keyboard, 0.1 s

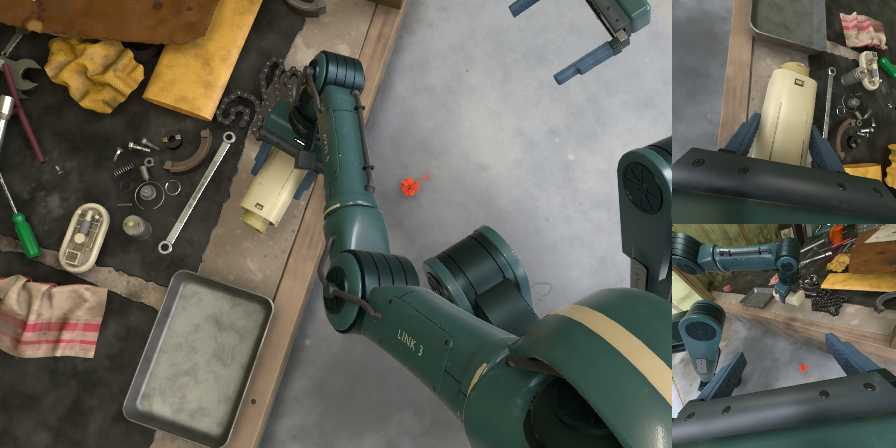R 273 734 399, -79 45 -42, -39 15 91, 110. L -90 884 250, -42 81 -41, -86 -21 46, 63. Camera 1148, 0 98 20, 100 0 0

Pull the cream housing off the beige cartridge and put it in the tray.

L> r5 w1 x10
